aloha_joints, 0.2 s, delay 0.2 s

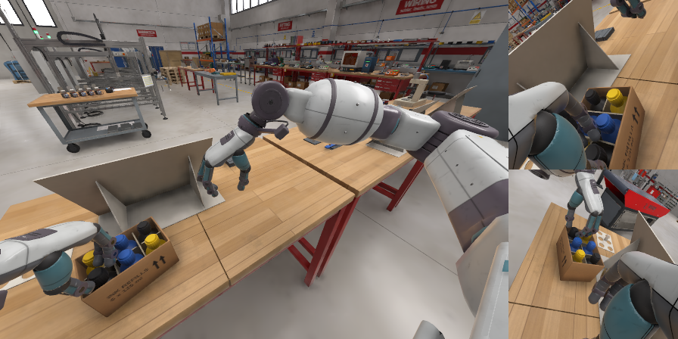R joints 115 70 -73 126 104 -65 -14, 571 -194 1035, 0 0 -100, 36 93 0, 54, tips 22 21 153, 30 95 154, 6 95 154. L joints 77 51 -37 140 61 -90 34, 553 127 971, 0 1 -100, -83 56 0, 29, tips 22 -33 153, 30 -82 154, 5 -83 154. Torso joints 378. Base. Head -34 34. Camera 227 -50 1346, 68 -46 -57, -56 -83 0
[1.349, 0.891, -0.649, 2.437, 1.058, -1.570, 0.592, 0.24, 0.022, -0.033, 0.153, 0.030, -0.082, 0.154, 0.005, -0.083, 0.154, 2.015, 1.223, -1.265, 2.202, 1.807, -1.130, -0.236, 0.45, 0.022, 0.021, 0.153, 0.030, 0.095, 0.154, 0.006, 0.095, 0.154, 0.378, 0.000, 0.000, 0.000, -0.599, 0.602]

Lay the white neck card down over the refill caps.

[1.383, 0.889, -0.630, 2.434, 1.100, -1.593, 0.592, 0.24, 0.021, -0.033, 0.153, 0.030, -0.083, 0.154, 0.005, -0.083, 0.155, 2.015, 1.223, -1.265, 2.202, 1.807, -1.130, -0.236, 0.45, 0.022, 0.021, 0.153, 0.030, 0.095, 0.154, 0.006, 0.095, 0.154, 0.378, 0.000, 0.000, 0.000, -0.598, 0.602]
